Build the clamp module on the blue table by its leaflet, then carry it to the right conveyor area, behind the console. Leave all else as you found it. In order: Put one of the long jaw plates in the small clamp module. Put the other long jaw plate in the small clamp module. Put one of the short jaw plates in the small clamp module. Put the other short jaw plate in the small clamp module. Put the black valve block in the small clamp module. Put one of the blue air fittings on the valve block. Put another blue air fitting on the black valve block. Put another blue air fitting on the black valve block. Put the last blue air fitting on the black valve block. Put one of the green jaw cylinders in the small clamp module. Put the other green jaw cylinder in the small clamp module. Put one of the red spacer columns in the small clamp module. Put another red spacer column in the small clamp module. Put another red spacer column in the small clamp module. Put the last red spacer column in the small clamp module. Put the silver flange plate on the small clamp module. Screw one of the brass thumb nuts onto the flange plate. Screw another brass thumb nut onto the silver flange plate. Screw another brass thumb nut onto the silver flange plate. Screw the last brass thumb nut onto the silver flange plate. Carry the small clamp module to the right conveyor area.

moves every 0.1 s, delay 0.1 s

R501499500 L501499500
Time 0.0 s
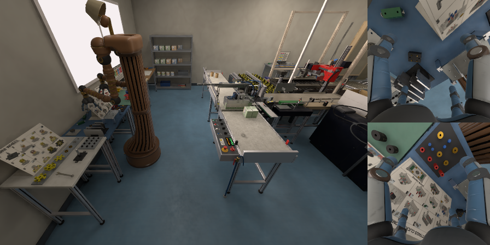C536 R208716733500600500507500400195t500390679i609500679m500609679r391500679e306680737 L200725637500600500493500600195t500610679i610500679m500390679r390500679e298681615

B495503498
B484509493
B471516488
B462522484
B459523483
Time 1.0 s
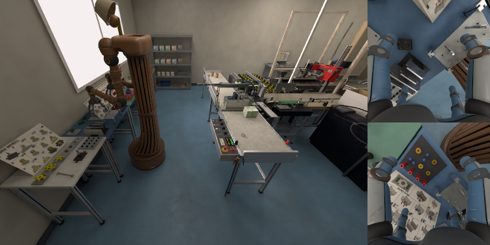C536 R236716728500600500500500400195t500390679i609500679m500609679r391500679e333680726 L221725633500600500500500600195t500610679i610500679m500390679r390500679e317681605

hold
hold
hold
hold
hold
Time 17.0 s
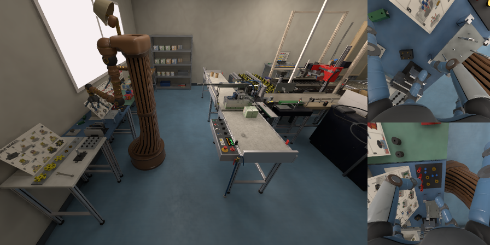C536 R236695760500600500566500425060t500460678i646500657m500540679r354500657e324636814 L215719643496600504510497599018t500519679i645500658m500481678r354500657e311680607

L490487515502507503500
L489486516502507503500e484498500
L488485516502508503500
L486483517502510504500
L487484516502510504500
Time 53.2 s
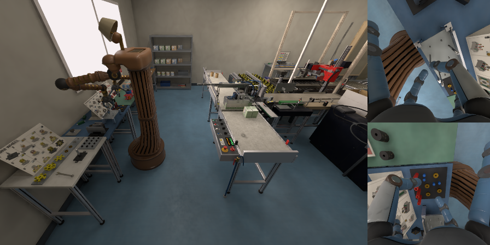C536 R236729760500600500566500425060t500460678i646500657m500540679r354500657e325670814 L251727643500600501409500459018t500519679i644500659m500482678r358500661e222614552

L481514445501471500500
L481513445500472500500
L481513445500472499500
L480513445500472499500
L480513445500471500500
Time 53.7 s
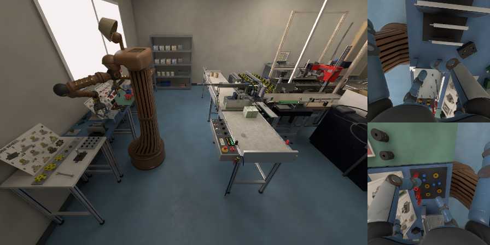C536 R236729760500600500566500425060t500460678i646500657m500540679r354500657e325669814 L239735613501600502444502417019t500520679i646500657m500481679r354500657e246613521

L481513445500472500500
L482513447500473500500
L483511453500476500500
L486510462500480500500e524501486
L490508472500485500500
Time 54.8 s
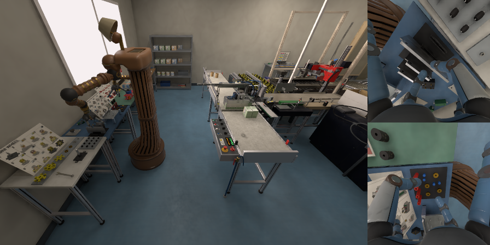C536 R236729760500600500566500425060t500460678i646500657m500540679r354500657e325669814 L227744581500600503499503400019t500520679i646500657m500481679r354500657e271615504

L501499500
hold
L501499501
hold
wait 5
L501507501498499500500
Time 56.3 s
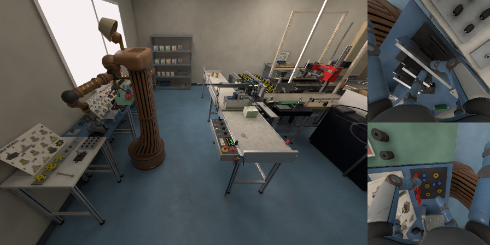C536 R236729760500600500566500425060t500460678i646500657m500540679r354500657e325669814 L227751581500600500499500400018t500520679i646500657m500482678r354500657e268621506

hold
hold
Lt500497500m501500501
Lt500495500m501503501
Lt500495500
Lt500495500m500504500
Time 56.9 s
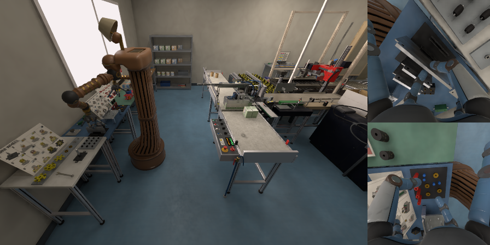C536 R236729760500600500566500425060t500460678i646500657m500540679r354500657e325669814 L227752581500600500500500400013t500516679i646500657m500484679r354500657e268621506

Lt500495500m500505500
Lt500495500m500505500
Lt500496497i499500501m500507496r501500501
Lt500486490i494500505m500522485r506500505
Lt500477483i493500506m500534473r507500506
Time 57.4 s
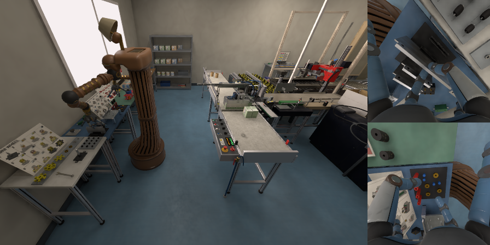C536 R236729760500600500566500425060t500460678i646500657m500540679r354500657e325669814 L228752581500600500500500400005t500512679i646500658m500487679r354500658e268621506

Lt500474481i492500506m500536470r508500506
Li492500506m500536471r508500506
L501497500i492500506r508500506
L501490500i492500505r508500505
L501480500i492500505r508500505
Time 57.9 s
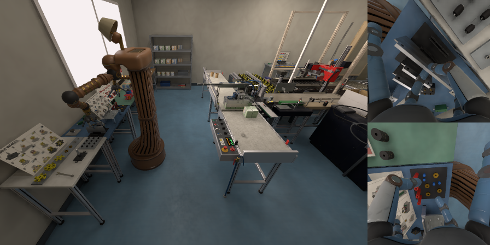C536 R236729760500600500566500425060t500460678i646500657m500540679r354500657e325669814 L228751581500600500500500400002t500511678i634500667m500489678r367500667e268620506

L501470500i492500505r508500505
L502461502t500475482i492500505r508500505
L503453507500503499500i491500505r509500505e495462499
L506450515500508499500i492500504
L511455529500515500500
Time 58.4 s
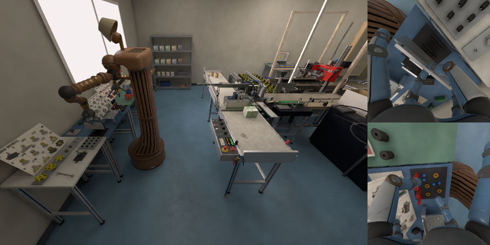C536 R236729760500600500566500425060t500460678i646500657m500540679r354500657e325670814 L228731583500600500496500400002t500511678i621500675m500489678r379500675e268603505

L516463541500522500500i496500502r504500501
L519471548500525499500
L520475550500526499500e459486529
L520478551501527499500e457488535
L520479552501527500500
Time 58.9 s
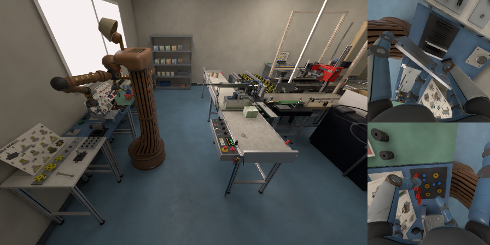C536 R236729760500600500566500425060t500460678i646500657m500540679r354500657e324669814 L237713607500600500454499411002t500511678i616500677m500489678r384500677e248593518

L521480552501527500500
L521479552500528500500
L521480552500528500500
L521481552500527499500e461491558
L521484552501527499500e466492562
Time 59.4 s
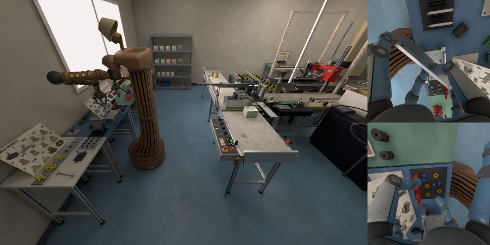C536 R236729760500600500566500425060t500460678i646500657m500540679r354500657e325669814 L248702637499600500415499448002t500511678i616500677m500489678r384500677e225590548

L521490552501528500500
L520504550501527500500
L518519544501524500500
L512537527501515500500
Re497500500 L506548511501506500500e494537521
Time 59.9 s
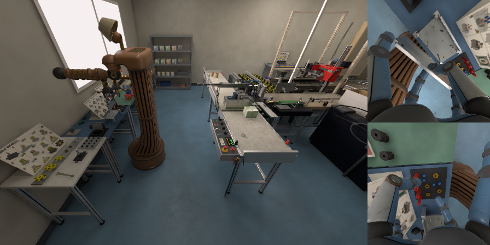C536 R236729760500600500566500425060t500460678i646500657m500540679r354500657e325669814 L259705664500600500400500495002t500511678i616500677m500489678r384500677e211599581

L503548501e498535507
L501541497e501531502
L501531497e501522500
L501521498
L501510499
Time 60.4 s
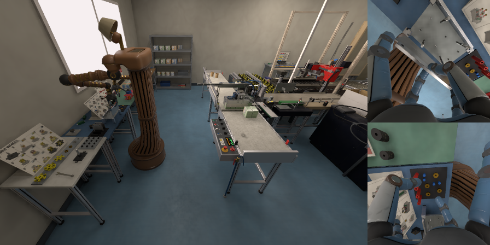C536 R236729760500600500566500425060t500460678i646500657m500540679r354500657e325669814 L259728665500600500400500498002t500511678i616500677m500489678r384500677e211614585

hold
hold
hold
hold
hold
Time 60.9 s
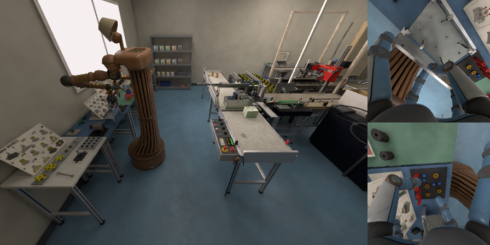C536 R236729760500600500566500425060t500460678i646500657m500540679r354500657e325669814 L259730665500600501400500497002t500511678i616500677m500489678r384500677e211614585

L501499498
hold
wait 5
L501500498
L502502497
L502503497501500501500
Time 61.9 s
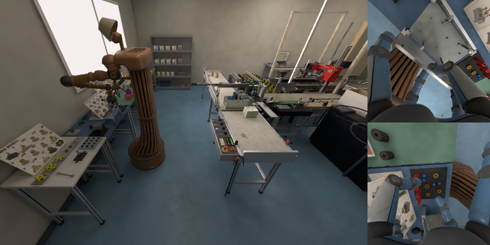C536 R236729760500600500566500425060t500460678i646500657m500540679r354500657e325669814 L259730665500600501400500497002t500511678i616500677m500489678r384500677e211615584

L502503497
L501503498
L501504499
L501504499
L502503499
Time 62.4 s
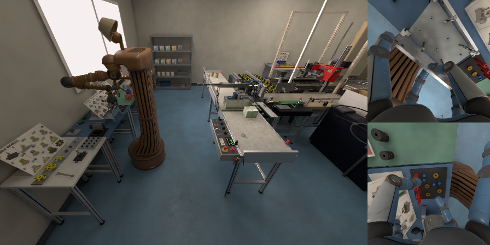C536 R236729760500600500566500425060t500460678i646500657m500540679r354500657e325669814 L259733664499600501400499497002t500511678i616500677m500489678r384500677e212617584

L502502499
hold
hold
hold
L501502499
L501507499
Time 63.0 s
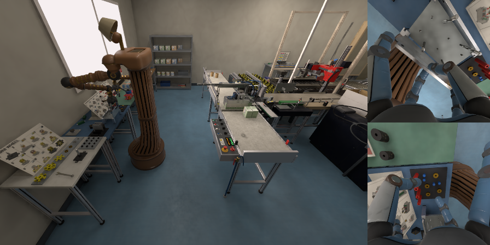C536 R236729760500600500566500425060t500460678i646500657m500540679r354500657e325669814 L260734664499600501400499497002t500511678i616500677m500489678r384500677e212618584

L501511499
L501514499
L501519499
L501524499
L501524499
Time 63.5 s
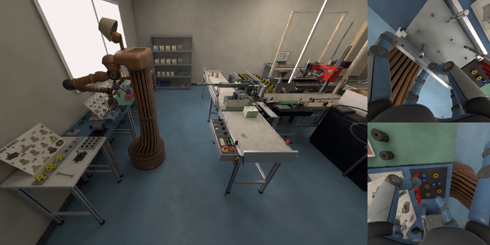C536 R236729760500600500566500425060t500460678i646500657m500540679r354500657e325669814 L260745664499600501400499497002t500511678i616500677m500489678r384500677e213626585

L501521498
L501515499501500501500
L501508499
L502503499
L501500499
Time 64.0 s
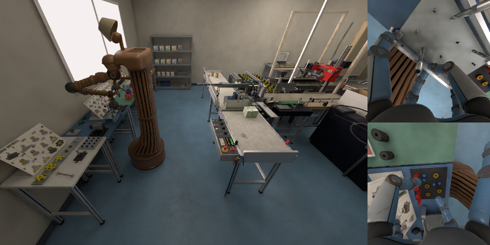C536 R236729760500600500566500425060t500460678i646500657m500540679r354500657e325669814 L260752664498600502400498497002t500510678i616500677m500489678r384500677e214631585

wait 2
Lt500487492m499520487
Lt500501500m500501500
L501499499m500499500
L501497499t500501500m500499500
L501488499t500501499m500498499
L501477499t500502499i502500499m500498499r498500499
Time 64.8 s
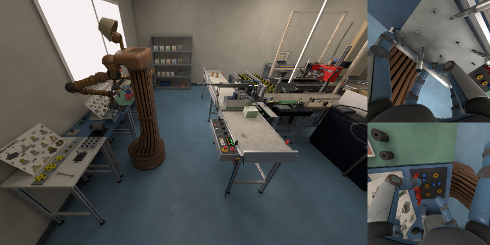C536 R236729760500600500566500425060t500460678i646500657m500540679r354500657e325669814 L260751664498600502400498497007t500513679i616500677m500486679r384500677e214630585

L501466499t500505500i514500493m500495500r487500493
L500458497500498500500i517500491r483500491e495469495
L495456486499491499500i520500487r479500487e498465480
L489460474499483499500t500502501i516500488
L483475464500475499500i512500491r489500492
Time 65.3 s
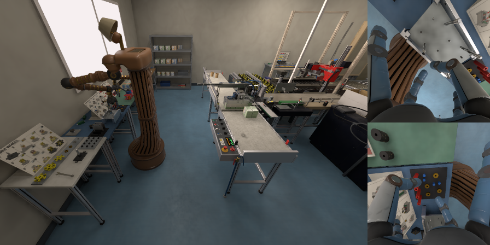C536 R236729760500600500566500425060t500460678i646500657m500540679r354500657e325669814 L257730661498600501401498487017t500518678i635500666m500482678r365500666e213614575

L480490457500470499500i508500494r493500495
L479499454499468499500r494500496
L479504455499468499500
L479507456499468500500i501500498r499500499e529500449
L479508456499468500500
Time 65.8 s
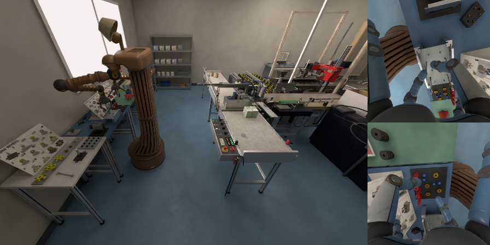C536 R236729760500600500566500425060t500460678i646500657m500540679r354500657e325669814 L246727637500600501425500434018t500519679i644500660m500481678r355500659e228613542

L479508456499468500500i504500497r498500498
L479509455499469500500i503500497r497500497
L479511455499469500500i504500496
L479514458499470501500
L483518466499476501500i501500499
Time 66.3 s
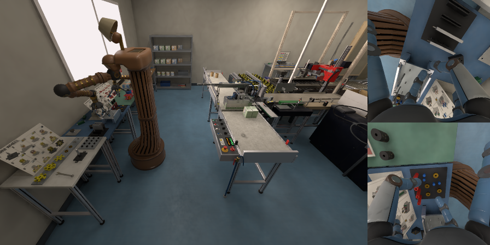C536 R236729760500600500566500425060t500460678i646500657m500540679r354500657e325669814 L233733613501600499477499403018t500519679i645500658m500481678r356500660e248616520

L489522475499482500500e515513490
L495523487499490500500
L499520496
L501511500
hold
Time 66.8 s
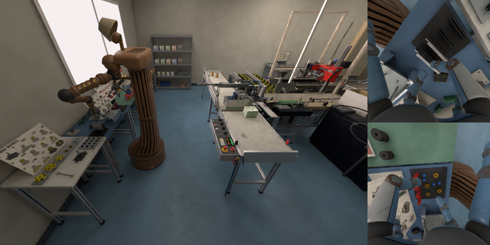C536 R236729760500600500566500425060t500460678i646500657m500540679r354500657e325669814 L229744604501600498500498400018t500519679i646500657m500481678r357500660e252623517

hold
hold
hold
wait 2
L500499501
hold
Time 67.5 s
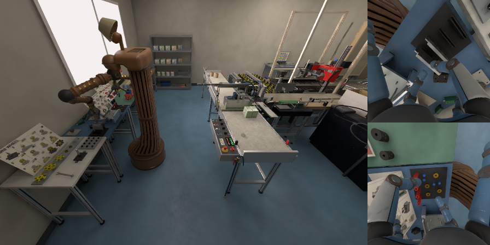C536 R236729760500600500566500425060t500460678i646500657m500540679r354500657e325669814 L229744604501600498499498400018t500519679i646500657m500481678r357500660e252623517

L501500500
hold
hold
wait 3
L501507499500500501500
L502515499
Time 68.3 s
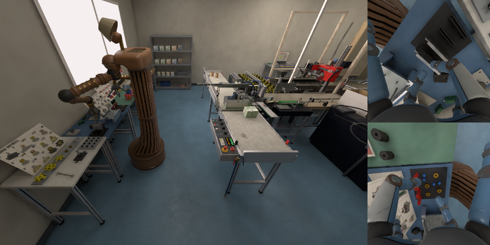C536 R236729760500600500566500425060t500460678i646500657m500540679r354500657e325669814 L228746604500600498499498400018t500519679i646500657m500481678r357500660e252624518

L502517500501500501500
L501514500
L501508499
hold
hold
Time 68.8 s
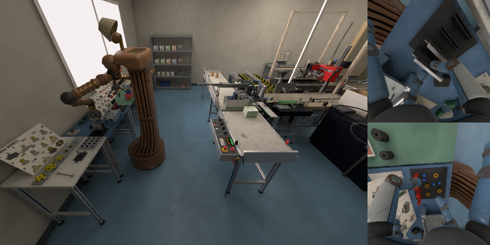C536 R236729760500600500566500425060t500460678i646500657m500540679r354500657e325669814 L229752604500600499499499400018t500519679i646500657m500481678r357500660e253628518

Lt500497500m500502501r497500498
Lt500495500m500504501
Lt500494500m500505500
Lt500494500m500506500
Lt500494500m500506500
Lm500506500
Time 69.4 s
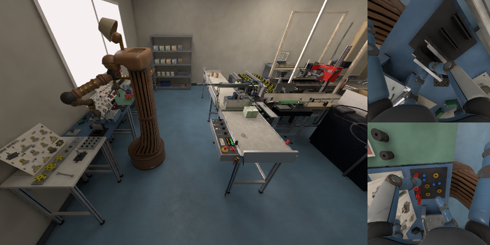C536 R236729760500600500566500425060t500460678i646500657m500540679r354500657e325669814 L229752604500600499499499400007t500513680i646500657m500486680r354500658e253628518

Lt500494496i499500501m500510494r501500501
Lt500484489i494500505m500525482r506500505
Lt500475481i492500506m500537470r508500506
Lt500473480i492500506m500538468r508500506
Li492500506m500539469r508500506
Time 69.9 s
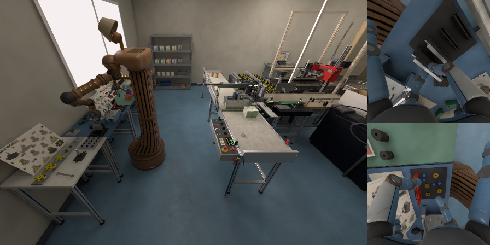C536 R236729760500600500566500425060t500460678i646500657m500540679r354500657e325669814 L229752604500600499499499400002t500510678i640500662m500488679r361500663e253628518

Li492500505r508500505
Lt500474482i492500505r508500505
Li492500505r508500505
L501498500i493500504r507500504
L501490500i493500504r507500504
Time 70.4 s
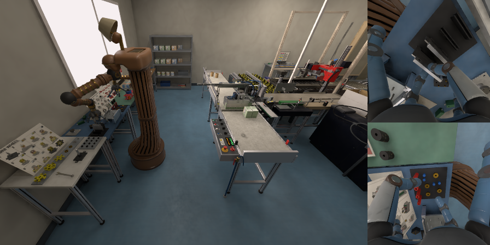C536 R236729760500600500566500425060t500460678i646500657m500540679r354500657e325669814 L229752604500600499499499400002t500510678i628500670m500489679r372500670e253628518

L501480500i493500504r507500504
L501469499
L502460500i495500503r506500503
L501450500i495500503r505500503e498463495
L501445503e497459496
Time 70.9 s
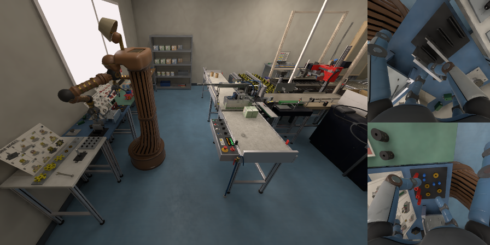C536 R236729760500600500566500425060t500460678i646500657m500540679r354500657e325669814 L229736604499600499499499400002t500510678i619500675m500489679r381500675e253615515

L503446514e491465504
L505450527
L506461541500499499500
L507473552
L508481557e457507544
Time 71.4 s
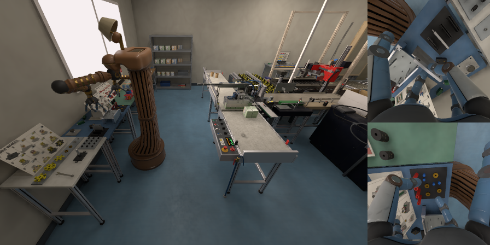C536 R236729760500600500566500425060t500460678i646500657m500540679r354500657e325669814 L231710618499600499500499400002t500510678i616500677m500489679r384500677e242605524

L509487559e457509549
L510491559501500500500e460509554
L510492559
L509492558
L509493558501499500500e473511559
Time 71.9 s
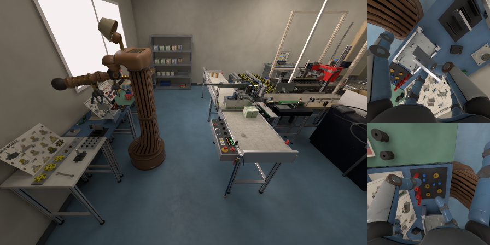C536 R236729760500600500566500425060t500460678i646500657m500540679r354500657e325669814 L235704651500600499500499400002t500510678i616500677m500489679r384500677e220610555

L509495558e477509559
L509497558e481508560
L509503557e486511561
L509511554e491516556
L507527541502500500500e497521542
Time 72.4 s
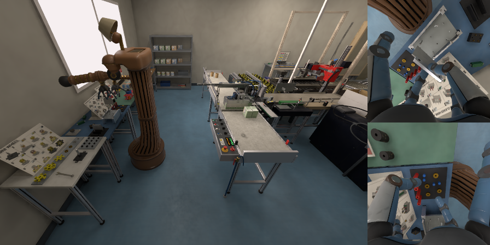C536 R236729760500600500566500425060t500460678i646500657m500540679r354500657e325669814 L240704684500600499502499400002t500510678i616500677m500489679r384500677e211616590

L505541526
L502545511
L501541501
L501532497e504517501
L501523497501500501500
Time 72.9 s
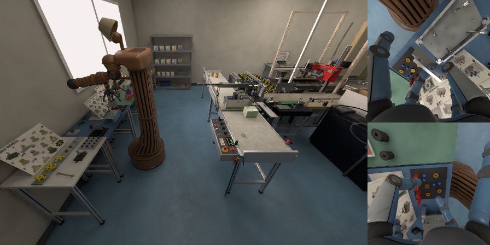C536 R236729760500600500566500425060t500460678i646500657m500540679r354500657e324669814 L241725695501600500502500400002t500510678i616500677m500489679r384500677e212629598

L501511499
L501503499
hold
hold
hold
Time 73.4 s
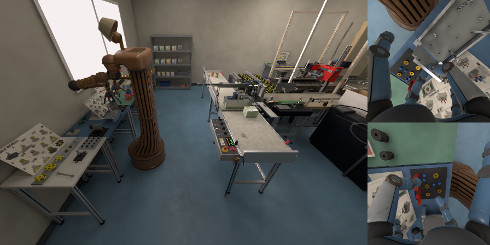C536 R236729760500600500566500425060t500460678i646500657m500540679r354500657e325669814 L241730695500600500502500400002t500510678i616500677m500489679r384500677e213631598

hold
L501498498
hold
hold
hold
